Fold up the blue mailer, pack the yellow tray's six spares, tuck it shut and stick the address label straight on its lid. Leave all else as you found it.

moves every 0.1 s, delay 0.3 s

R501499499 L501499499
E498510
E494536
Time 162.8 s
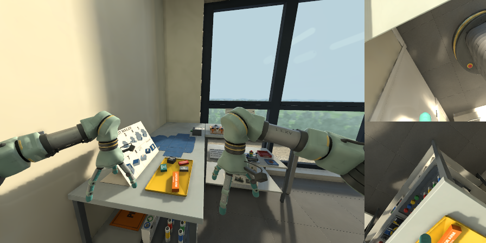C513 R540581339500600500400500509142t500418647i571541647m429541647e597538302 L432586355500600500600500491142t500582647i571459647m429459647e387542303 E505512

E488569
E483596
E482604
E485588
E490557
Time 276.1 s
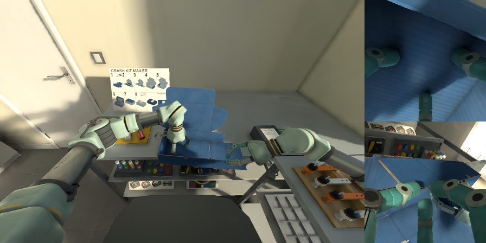C542 R551619321426567510434426512014t500485646i513508647m487508647e638580261 L492637351500600500429500570067t500542647i536480646m464479646e428580322 E500542

R499502500 Li504495502
hold
hold
Li503494502
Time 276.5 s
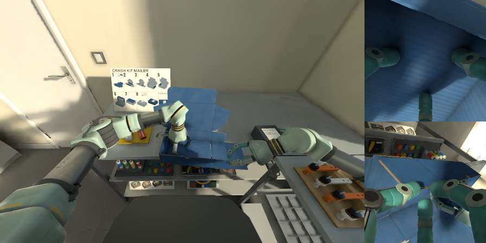C542 R552619321426567510434426512014t500485646i513508647m487508647e638579260 L494637351500600500429500570067t500542647i536480646m464480646e430580322 E500542

Rt500490503 Lt500501501i503493502
Lm495496502
hold
L499512498
Li503493502
Rt500491503 Lm494496501
Lt500501500i503492502
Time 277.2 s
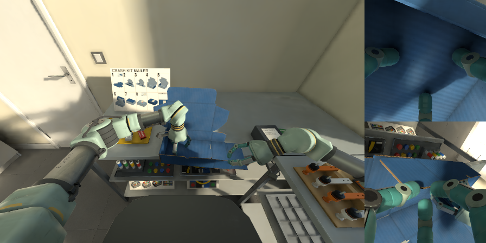C542 R552619321426567510434426512015t500484646i513508647m487508647e638579260 L494637351500600500429500570067t500542647i536480646m464480646e430580322 E500542

R499499500 L499501500500500500500
L499507501m494496501
Rt500492504 L498513501
R499500499 L498515499t500499500m495497501
Rt500494503 Li500498501m498500501
Rt500495502 Lt500494499i493505499m506505499
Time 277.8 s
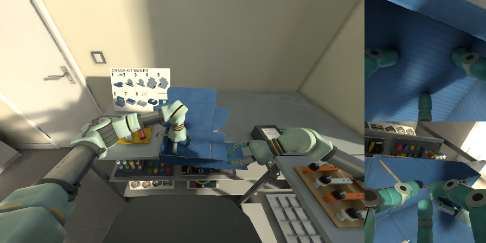C542 R552619321426567510434426512016t500483646i513508647m487508647e638579259 L493637351500600499429501570070t500543647i537477647m463478647e429579322 E500542

Lt500490498i487509497m512509497
Rt500496501 Lt500486497i483511496m516511496
Rt500496501 Lt500486497i482511496m515510496
Rt500497501 Lt500491499i490507499m505503499
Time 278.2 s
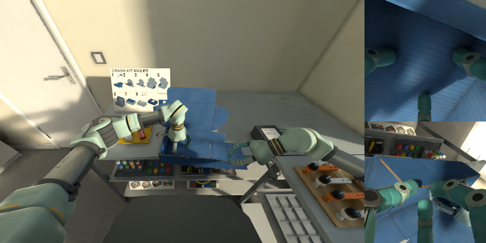C542 R552619321426567510434426512016t500482648i513508647m487508647e638579260 L493637352501600499429501570071t500543646i538477646m463477646e429580322 E500542

Lt500496501i500501502m498498502
Lt500499502i506497503m493496503
R497500497t500498501 Lt500501502i508496503m491495503
R495500491501503500500 Li509494503m491494503
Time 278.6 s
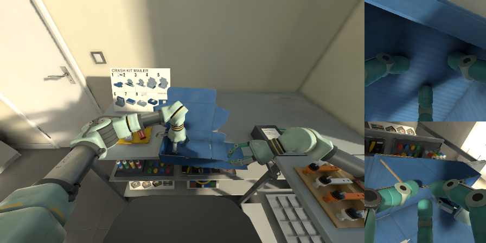C542 R552619321427567510434426513016t500483647i513508647m487508647e638579259 L493638352499600502428498570043t500536644i523486642m478488642e429580322 E500542

R492501483501506500500 Lt500502501i510494503m491494503
R488507475502509498500t500499501 Lm491494503
R486513475501509497500 Li509494503m491494503
R487520493499505496500 Lt500502502i509494503m491494503
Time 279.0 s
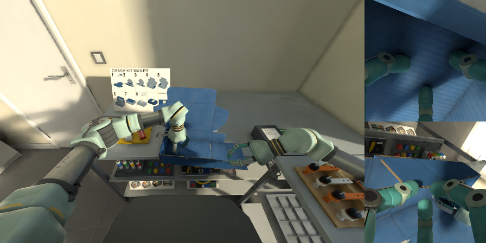C542 R552619320427567510434426513016t500483647i513508647m487508647e638578259 L493638352499600502428498570047t500538645i524486643m475486644e429580322 E500542

R489523519497501497500 Li509494503
R492521547495498497500t500488506
R486517560493496497500t500482510 Lm493495502
R468513557491492494500t500476514
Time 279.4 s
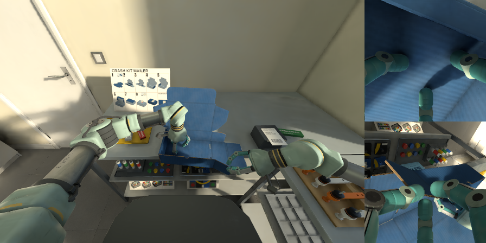C542 R549622313431570519433428518010t500492642i513508647m487508647e640576254 L493638352499600502428498570051t500540645i527486644m473485644e429580323 E500542

R450511543490489490500t500471516
R440508522491486486500t500473514 Lt500501501
R444499506494485485500t500499501i500504502m503495498 Li507497502m493497502
R450497491496484485500t500508497i500515504m503493497
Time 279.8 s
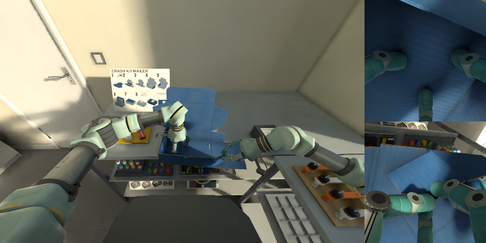C542 R547625331432573512430431520005t500500637i514507647m486508647e631586270 L492638352499600502428498570055t500540646i529484644m471484645e428580323 E500542

R456499484497485487500i500523507
R469499488499491491500i500528508m502493498
R484497497500498496500i499530507m501492498 Lt500492499i500494502m495498501
R504492510502508503500i497532506m498490498 Lt500488499i495497501m499501501
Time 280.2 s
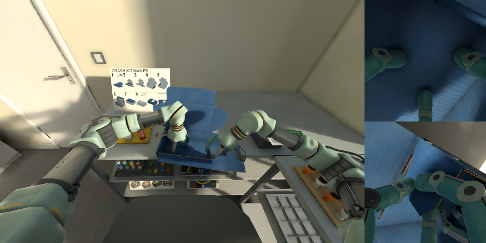C542 R531627334444583493417445511023t500480649i515487641m487514648e615588293 L492637352499600502428498570060t500546647i532486644m471483645e428580322 E500542

R520486519503516508500i496532505m497489499 Lt500485498i490499500m504503500
R535481525504520512500i495531504m496489499 Lm504503500
R545480525506520513500i494529502m499490498 L501512495498500499500t500489499i493498501m502501500
R556487520508515515500i498509499m500499500 Lt500495500i499497502m498499501
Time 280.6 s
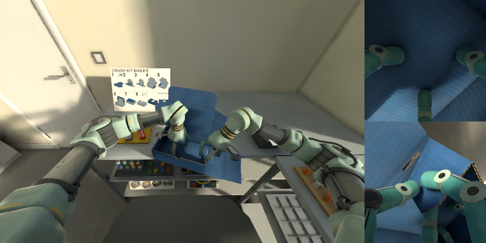C542 R525627330451586488413451504019t500484647i519493645m490513646e611586298 L492637352499600502429498570062t500546646i535486644m471483644e429579322 E500542

R564492519511511516500i498493498m500504501 Lt500497501i502496502m496498502
R568501523512507517500i500485499 Li503496502m495498502
R566509530513505516500i499489499 Lt500498500i504495502m494497502
R560516541513503515500i500492499 Lt500499500i505494502
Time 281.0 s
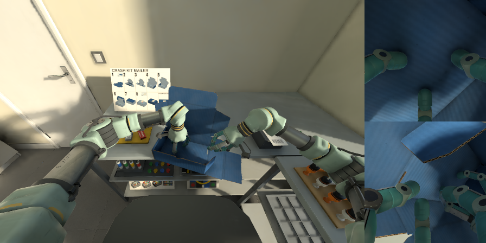C542 R539621338437578505424438518022t500484647i513524648m487503645e623586284 L493637352499600502429498570054t500541646i529486644m472484644e430579322 E500542

R549520550513502513500m500501500 L499512496m493496502
R527520559513499510500
R503519561513497507500 Lt500499501i506493503
R473514550512496504500
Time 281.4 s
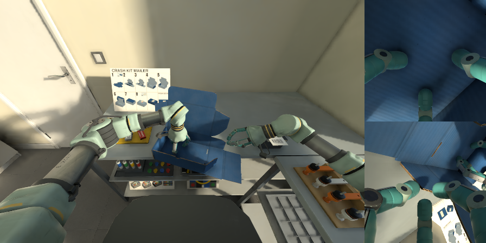C542 R562622349424562520439422512016t500484647i513510647m487507646e630588271 L493637352499600502429498570054t500542646i529486644m472484644e429579322 E500542

R454510529511497502500
R450505497510497498500 Lt500500501
R458502471509496496500
R471499451507495493500
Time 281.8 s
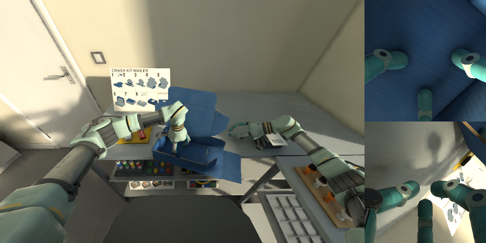C542 R567629369417550526448415499015t500484647i513508647m487508646e619595283 L493637352499600502429498570054t500541646i529486644m472484644e429579322 E500542

R475499444505495493500
R466498452505498491500
R452498467505501491500i501500500 Lm493496502
R445497489506506491500
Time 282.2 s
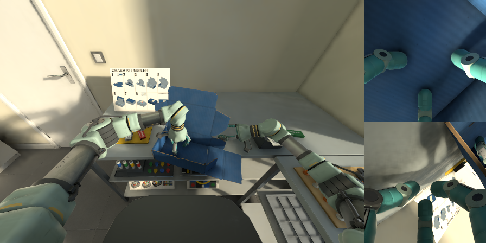C542 R552630363418550528445417487015t500484647i513508647m487508646e620599279 L493637352499600502429498570055t500541646i529486644m472484644e430579322 E500542

R448496506506509492500
R455496519505511493500
R460498524504510495500i502504502m493511507
R470498520m491515509
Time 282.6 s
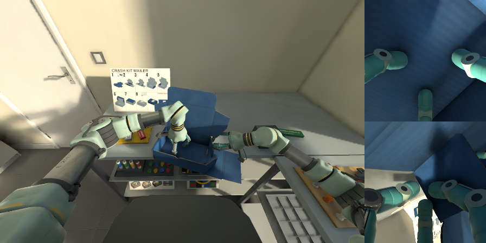C542 R539630351424557532436425483011t500484647i512506645m488503644e623599274 L493637352499600502429498570055t500542646i529486644m471484644e429579322 E500542

R483496509500502498500t500499500i502504502m490519510
R498488494496498500500i502504501m490522510
R511477483493496501500t500498500i503504500m488526509
R522469475491496503500i503503500m488528508
